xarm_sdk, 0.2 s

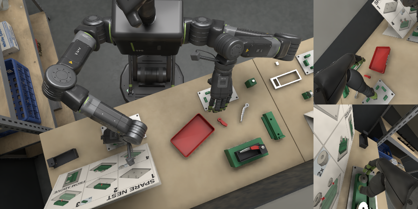R 510 -136 55, -1 0 -100, 1 -100 0, 42, tips 15 18 124, 24 75 125, 7 75 125, -10 40 66, -21 39 60. L 340 254 204, 0 0 -100, -100 -2 0, 96, tips 15 12 123, 21 -106 124, 4 -106 125, -13 -107 122, -28 -104 102. Base. Camera 574 45 1009, -23 0 -97, -1 100 0
right.set_servo_cartesian([509.6, -136.2, 55.3, 179.8, 0.3, 0.7])
right.set_gripper_position(376)
right.move_thumb(15.1, 18.0, 124.2)
right.move_index(23.6, 75.4, 125.4)
right.move_middle(6.5, 75.4, 125.3)
right.move_ring(-10.0, 39.9, 65.6)
right.move_little(-21.5, 38.7, 59.6)
left.set_servo_cartesian([340.1, 254.3, 203.9, -179.9, -0.1, -89.0])
left.set_gripper_position(850)
left.move_thumb(15.0, 12.0, 123.1)
left.move_index(21.1, -105.7, 124.2)
left.move_middle(4.0, -106.2, 125.3)
left.move_ring(-12.6, -106.9, 121.5)
left.move_little(-28.2, -104.4, 102.2)
base.move(0.0, 0.0, 0.0)

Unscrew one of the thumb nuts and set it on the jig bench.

right.set_servo_cartesian([509.6, -136.3, 55.6, 179.8, 0.4, 0.7])
right.set_gripper_position(293)
right.move_thumb(15.0, 23.0, 124.2)
right.move_index(23.6, 70.4, 125.4)
right.move_middle(6.5, 70.5, 125.3)
right.move_ring(-10.0, 40.1, 65.5)
right.move_little(-21.2, 38.6, 59.6)
left.set_servo_cartesian([340.1, 254.3, 203.8, -179.9, -0.1, -89.0])
base.move(-0.1, 0.1, 0.0)
